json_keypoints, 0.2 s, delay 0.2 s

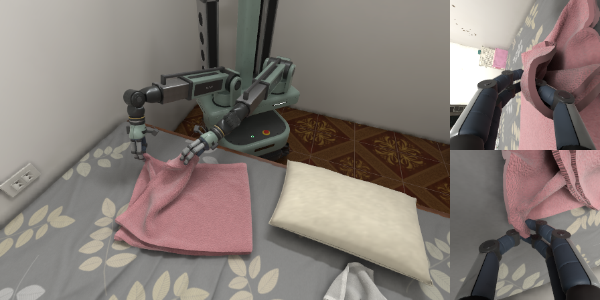R 359 -682 69, 33 -18 -93, 81 -44 38, 0, tips 0 -6 146, 12 8 148, -12 0 146. L 496 -523 126, 32 -91 -25, -31 15 -94, 0, tips 0 10 146, 12 -9 148, -12 -6 148. Camera 1068 -612 775, -63 28 -73, 39 92 1
{"right": {"points": [319.2, -660.9, 180.3, 350.8, -677.8, 65.4, 367.1, -686.7, 72.9], "thumb": [0.0, -5.9, 146.1], "index": [11.5, 7.7, 148.3], "middle": [-11.5, 0.3, 146.5]}, "left": {"points": [457.4, -413.4, 156.4, 493.1, -521.2, 116.4, 499.5, -524.3, 135.5], "thumb": [0.0, 10.0, 146.0], "index": [11.5, -8.7, 147.5], "middle": [-11.5, -6.3, 148.0]}}

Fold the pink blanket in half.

{"right": {"points": [307.8, -653.6, 185.9, 333.1, -679.0, 70.9, 346.1, -692.2, 78.5], "thumb": [0.0, 6.4, 140.2], "index": [11.5, -5.6, 142.7], "middle": [-11.5, -7.5, 142.6]}, "left": {"points": [457.4, -413.3, 156.5, 493.2, -521.1, 116.7, 499.4, -524.1, 135.4], "thumb": [0.0, -19.6, 127.8], "index": [11.5, 16.5, 134.3], "middle": [-11.5, 20.0, 133.4]}}
